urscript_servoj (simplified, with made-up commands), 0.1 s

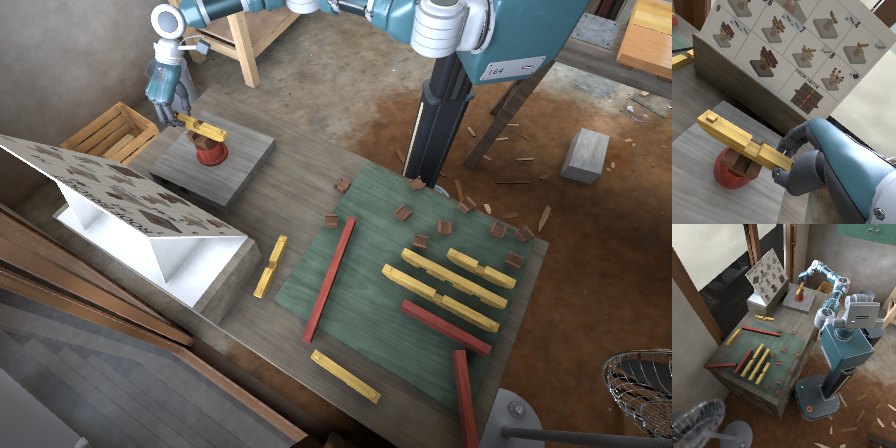R joints 93 136 -97 57 121 -61 -50, -25 -778 1004, 5 6 -100, 80 -60 1, 15, tips 15 32 124, 24 62 125, 6 62 125, -10 43 56, -22 42 51. Torso joints 742. Base. Camera 722 -497 1707, -46 8 -88, 17 99 0
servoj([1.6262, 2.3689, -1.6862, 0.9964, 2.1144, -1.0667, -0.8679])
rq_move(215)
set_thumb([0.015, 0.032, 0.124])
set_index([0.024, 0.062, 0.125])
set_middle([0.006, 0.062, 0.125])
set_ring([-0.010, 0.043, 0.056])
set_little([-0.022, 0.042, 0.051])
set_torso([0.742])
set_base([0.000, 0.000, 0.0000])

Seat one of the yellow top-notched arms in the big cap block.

servoj([1.6333, 2.3667, -1.6921, 0.9931, 2.1127, -1.0643, -0.8703])
rq_move(255)
set_thumb([0.016, 0.046, 0.120])
set_index([0.023, 0.054, 0.123])
set_middle([0.005, 0.055, 0.122])
set_little([-0.021, 0.041, 0.052])
set_base([0.000, 0.000, 0.0001])
